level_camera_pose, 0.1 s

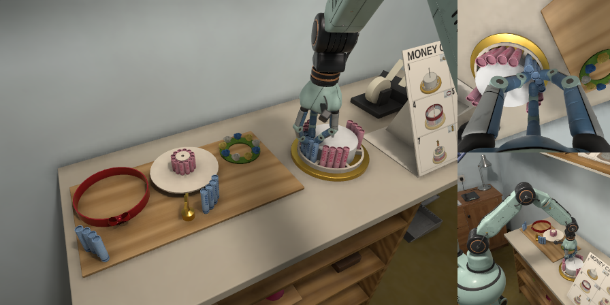R 193 473 635, -3 100 -1, -79 -2 61, 15, tips 0 -13 147, 16 10 148, -12 7 146. Base. Camera 552, -2 63 78, 100 3 0
R548618409497600499421498561015t500500500i500500500m500500500 B500500500

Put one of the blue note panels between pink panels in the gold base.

R548618409497600499421498561024t500494500i504502500m495502500
